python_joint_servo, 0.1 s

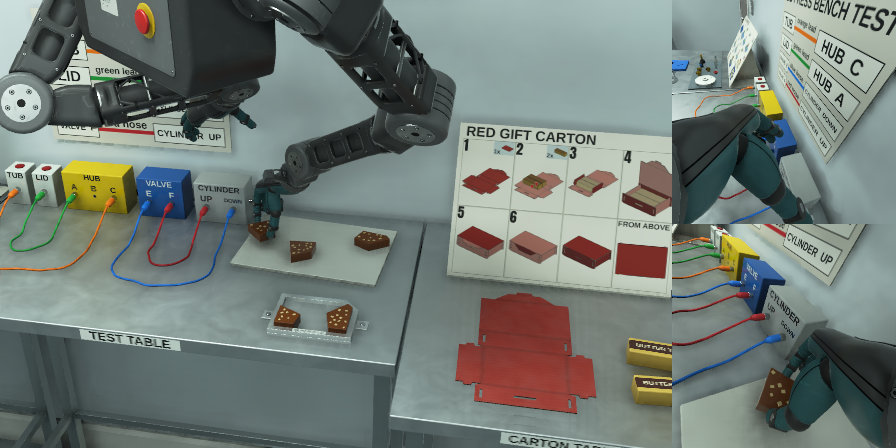R joints 47 3 -114 74 52 -20 16, 249 170 39, -21 5 -98, 21 98 1, 29, tips 15 16 124, 15 76 125, 6 44 69, -10 41 61. L joints -44 2 -32 136 -66 -105 155, 213 240 254, 56 27 -78, 57 -81 13, 96, tips 15 12 123, 21 -106 124, 4 -106 125, -13 -107 122. Torso joints 630. Base. Camera -627 -1074 920, 57 65 -50, 76 -66 0
right.servo_j([0.822, 0.057, -1.996, 1.292, 0.913, -0.351, 0.281])
right.gripper.move(0.029)
right.move_thumb(0.015, 0.016, 0.124)
right.move_index(0.015, 0.076, 0.125)
right.move_middle(0.006, 0.044, 0.069)
right.move_ring(-0.010, 0.041, 0.061)
left.servo_j([-0.766, 0.030, -0.557, 2.382, -1.148, -1.826, 2.702])
left.gripper.move(0.096)
left.move_thumb(0.015, 0.012, 0.123)
left.move_index(0.021, -0.106, 0.124)
left.move_middle(0.004, -0.106, 0.125)
left.move_ring(-0.013, -0.107, 0.122)
torso.move(0.630)
base.move(0.000, 0.000, 0.000)

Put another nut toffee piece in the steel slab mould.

right.servo_j([0.704, 0.170, -1.839, 1.438, 0.607, -0.495, 0.486])
right.gripper.move(0.014)
right.move_thumb(0.015, 0.025, 0.123)
right.move_index(0.016, 0.067, 0.124)
right.move_middle(0.006, 0.044, 0.067)
right.move_ring(-0.010, 0.041, 0.059)
left.servo_j([-0.767, 0.031, -0.558, 2.382, -1.149, -1.826, 2.703])
